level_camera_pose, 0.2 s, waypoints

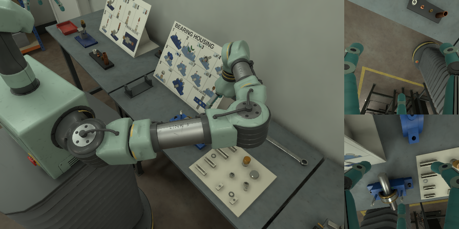R 196 649 617, -1 100 0, -3 0 -100, 119, tips 0 -69 147, 58 33 147, -58 34 147. L -584 467 1065, 0 100 0, 100 0 4, 142, tips 0 82 147, 71 -41 147, -71 -41 147. Base. Camera 792, 0 75 67, 100 0 0
R549662404499600500497500400119t500500500i500500500m500500500 L354617516500600500600500504142t500500500i500500500m500500500 B500500500

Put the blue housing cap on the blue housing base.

R565664406500600500536500407116t500501500
